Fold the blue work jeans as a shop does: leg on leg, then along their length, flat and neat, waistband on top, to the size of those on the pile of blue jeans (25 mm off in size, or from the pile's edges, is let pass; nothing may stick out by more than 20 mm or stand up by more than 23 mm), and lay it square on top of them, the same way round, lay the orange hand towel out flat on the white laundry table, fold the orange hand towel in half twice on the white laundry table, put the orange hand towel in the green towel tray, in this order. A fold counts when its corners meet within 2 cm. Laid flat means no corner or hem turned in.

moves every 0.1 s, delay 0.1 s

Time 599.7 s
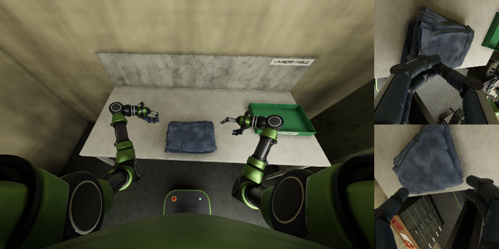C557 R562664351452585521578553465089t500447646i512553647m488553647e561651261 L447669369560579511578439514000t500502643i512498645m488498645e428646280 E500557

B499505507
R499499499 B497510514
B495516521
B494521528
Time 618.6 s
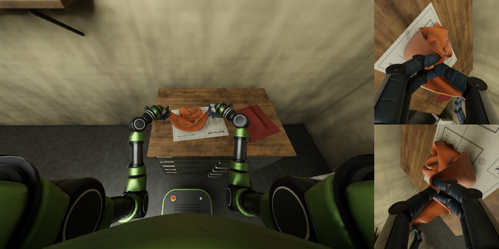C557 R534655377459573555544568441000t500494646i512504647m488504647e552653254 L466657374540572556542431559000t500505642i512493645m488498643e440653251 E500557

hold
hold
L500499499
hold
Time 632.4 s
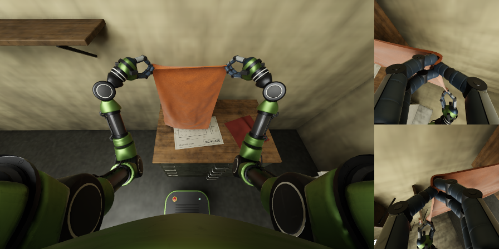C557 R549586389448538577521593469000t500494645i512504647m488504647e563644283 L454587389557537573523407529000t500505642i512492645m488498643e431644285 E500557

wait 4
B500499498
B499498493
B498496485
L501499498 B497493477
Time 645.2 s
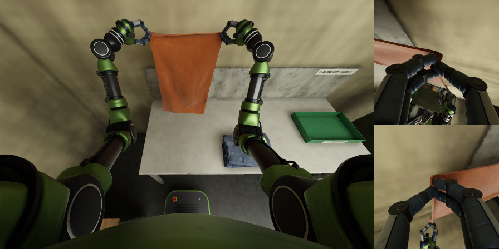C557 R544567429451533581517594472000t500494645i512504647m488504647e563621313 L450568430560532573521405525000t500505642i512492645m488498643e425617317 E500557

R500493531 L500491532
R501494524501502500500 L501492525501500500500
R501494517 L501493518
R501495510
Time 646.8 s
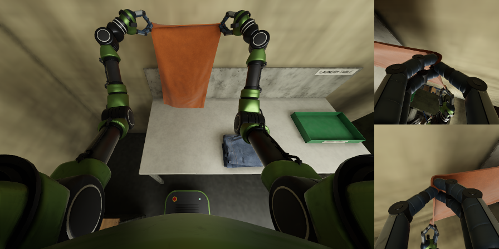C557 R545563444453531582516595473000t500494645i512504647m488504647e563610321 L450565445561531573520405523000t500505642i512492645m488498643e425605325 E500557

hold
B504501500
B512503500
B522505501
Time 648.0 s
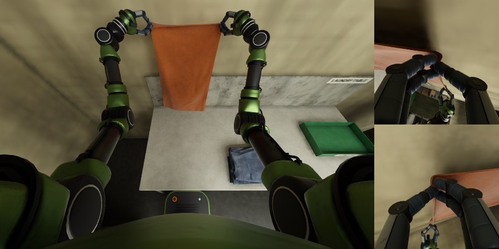C557 R545564443453532582516595473000t500494645i512504647m488504647e563611319 L450565444561531573520405524000t500505642i512492645m488498643e426605323 E500557

hold
hold
hold
hold
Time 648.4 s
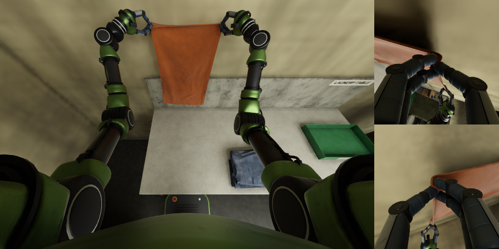C557 R545564443453531582516595473000t500494645i512504647m488504647e563611319 L450565443561531573520405524000t500505642i512492645m488498643e426605323 E500557

hold
hold
hold
hold
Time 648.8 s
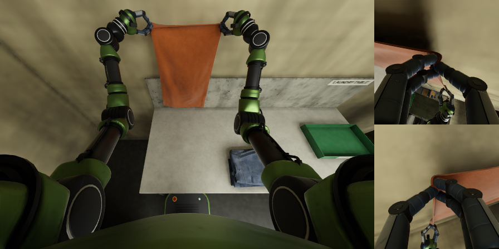C557 R545563444453531582516595473000t500494645i512504647m488504647e562610321 L450565445561531573520405523000t500505642i512492645m488498643e425605326 E500557

hold
hold
hold
hold
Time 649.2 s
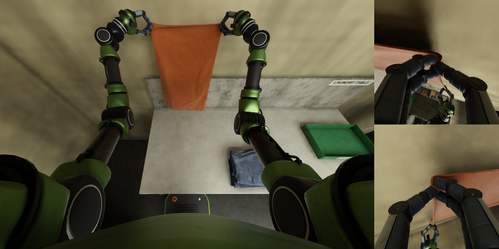C557 R545563444453531582516595473000t500494645i512504647m488504647e563611320 L450565444561531573520405523000t500505642i512492645m488498643e425605325 E500557

hold
hold
hold
hold
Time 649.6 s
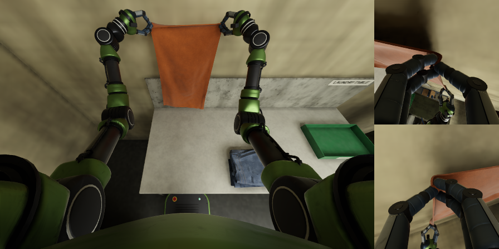C557 R545563444453531582516595473000t500494645i512504647m488504647e563611321 L450565445561531573520405523000t500505642i512492645m488498643e425605325 E500557

hold
hold
hold
hold
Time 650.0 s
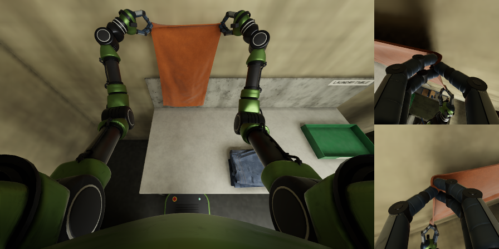C557 R545563444453531582516595473000t500494645i512504647m488504647e563611321 L450565444561531573520405523000t500505642i512492645m488498643e425605325 E500557

hold
R500499498
hold
hold
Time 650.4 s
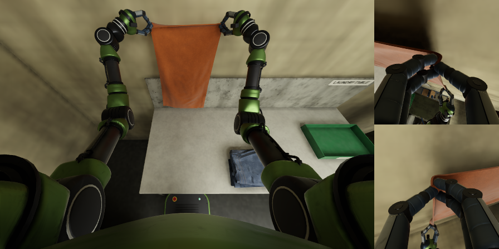C557 R545564444453531582516595473000t500494645i512504647m488504647e563611321 L450565445561531573520405523000t500505642i512492645m488498643e425605325 E500557

hold
hold
hold
hold
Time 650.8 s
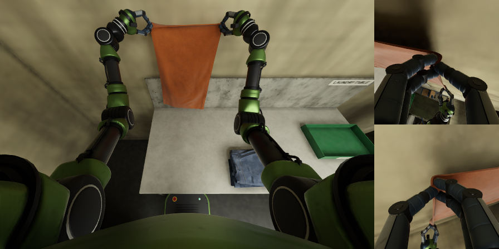C557 R545563444453531582516595473000t500494645i512504647m488504647e563611321 L450565445561531573520405523000t500505642i512492645m488498643e425605325 E500557

hold
hold
hold
hold
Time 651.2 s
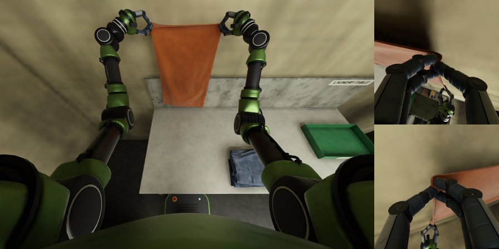C557 R545564444453531582516595473000t500494645i512504647m488504647e563611321 L450565445561531573520405523000t500505642i512492645m488498643e425605325 E500557

hold
hold
hold
hold
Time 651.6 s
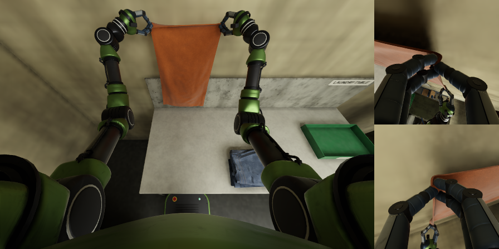C557 R545564444453531582516595473000t500494645i512504647m488504647e563611321 L450565445561531573520405523000t500505642i512492645m488498643e425605325 E500557

hold
hold
hold
hold
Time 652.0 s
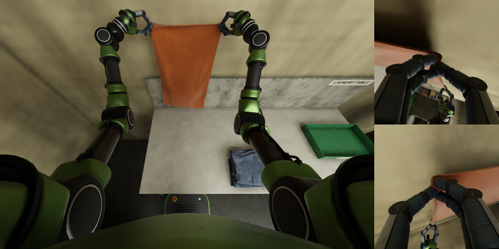C557 R545564444453531582516595473000t500494645i512504647m488504647e563611321 L450565445561531573520405523000t500505642i512492645m488498643e425605325 E500557

hold
hold
hold
hold
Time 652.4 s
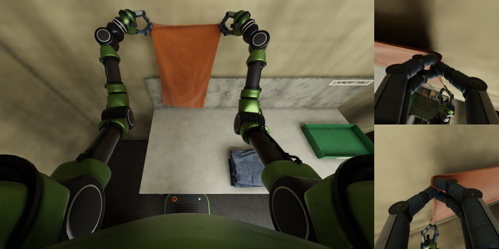C557 R545564444453531582516595473000t500494645i512504647m488504647e563611321 L450565445561531573520405523000t500505642i512492645m488498643e425605325 E500557

hold
hold
hold
hold
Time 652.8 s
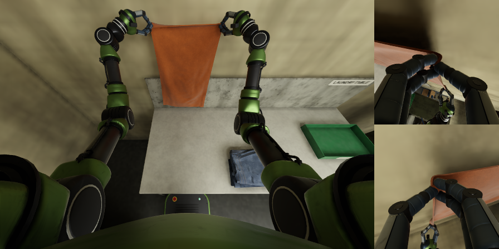C557 R545564444453531582516595473000t500494645i512504647m488504647e563611321 L450565445561531573520405523000t500505642i512492645m488498643e425605325 E500557

hold
hold
hold
hold
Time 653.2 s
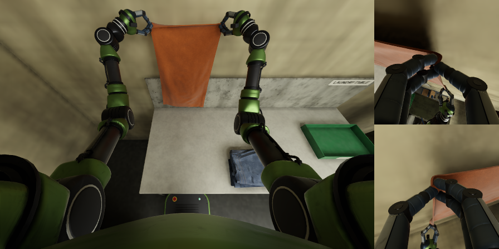C557 R545564444453531582516595473000t500494645i512504647m488504647e563611321 L450565445561531573520405523000t500505642i512492645m488498643e425605325 E500557

hold
hold
hold
hold
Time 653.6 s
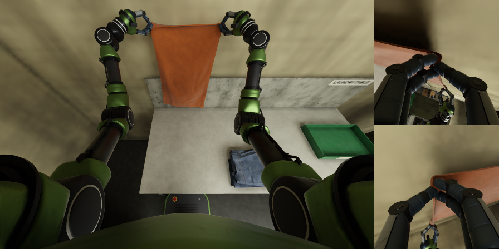C557 R545564444453531582516595473000t500494645i512504647m488504647e563611321 L450565445561531573520405523000t500505642i512492645m488498643e425605325 E500557

hold
hold
hold
hold
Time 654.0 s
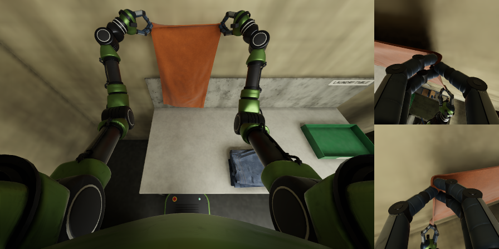C557 R545564444453531582516595473000t500494645i512504647m488504647e563611321 L450565445561531573520405523000t500505642i512492645m488498643e425605325 E500557

hold
hold
hold
hold
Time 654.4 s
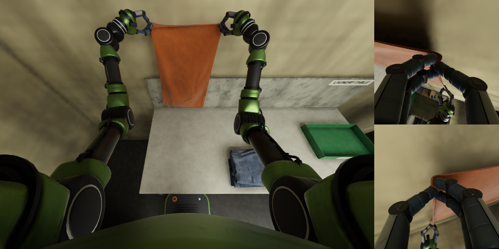C557 R545564444453531582516595473000t500494645i512504647m488504647e563611321 L450565445561531573520405523000t500505642i512492645m488498643e425605325 E500557

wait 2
R500503496 L500503496
R501507495 L501508494
R501514493 L501515492
R501520490499500500500 L501521489499500500500
R501527486 L501527485
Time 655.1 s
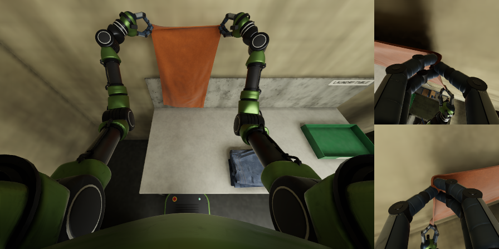C557 R545566443453531582516595473000t500494645i512504647m488504647e562612320 L450567444561531573520405523000t500505642i512492645m488498643e426607324 E500557

R501530481 L501529480
R501531476499501500500 L500530476499501501500
R501530472 L500529472
R501529470499500499500 L500529470499501501500
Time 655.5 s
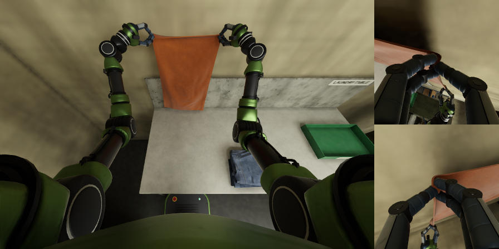C557 R545575438453532582516595472000t500494645i512504647m488504647e562620314 L451576438561532573520405524000t500505642i512492645m488498643e426615318 E500557

R501529469498500499500 L501529469499501501500
R501529468 L501529469499501501500
R501529468498500499500 L501529469498501502500
R500529468 L500529469
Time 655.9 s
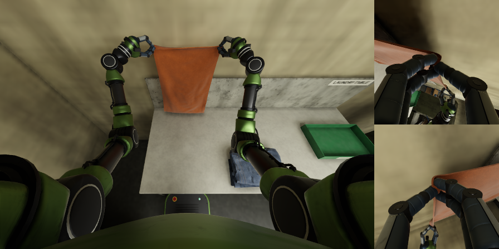C557 R545585429454534582517594470000t500494645i512504647m488504647e561629305 L451586429561533572522406525000t500505642i512492645m488498643e427625311 E500557

R499529468498500499500 L499529468
R499529468498500499500 L499529468499501501500
R499529468 L500529468499501501500
R499528469499500499500 L500529469498501501500
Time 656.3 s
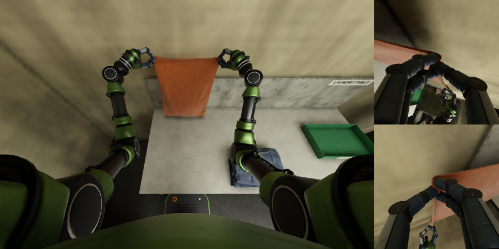C557 R545595419454536581518593468000t500494645i512504647m488504647e560637295 L450596420561535571523406527000t500505642i512492645m488498643e428633301 E500557

R499528469499500499500 L499529470498501501500
R499528469498499499500 L500528470
R500528469498499499500 L500529469499501502500
R501529469498500499500 L501528468499501502500
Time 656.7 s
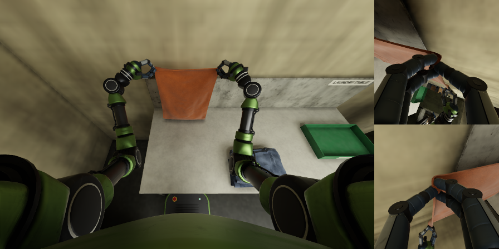C557 R544604410454538581519593467000t500494645i512504647m488504647e559643285 L450606410561537570525407528000t500505642i512492645m488498643e429640292 E500557

R502529468 L500528468
R501529468499500499500 L500528468499501501500
R501528468499500499500 L500529468498501501500
R501527469498500499500 L500528468
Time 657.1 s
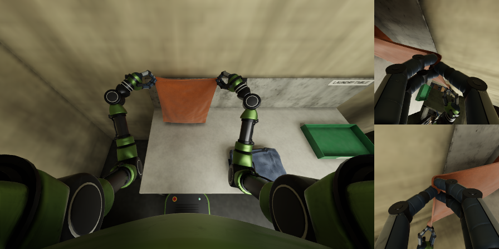C557 R545614400455540580520592465000t500494645i512504647m488504647e557648273 L450616400561539569526408529000t500505642i512492645m488498643e431645281 E500557

R501527469 L500527468498501501500
R501528469498500499500 L501528469
R501528469 L501528469499501501500
R501529469 L501528468499501501500
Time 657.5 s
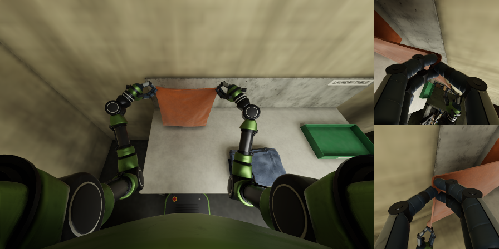C557 R545623390455542579521591464000t500494645i512504647m488504647e555652262 L450625391561541568528409531000t500505642i512492645m488498643e433649271 E500557

R500529469499500499500 L500527468499501501500
R499529469498500499500 L499528468499501502500
R499529469 L499529469
R499529470498499499500 L500528469499501501500
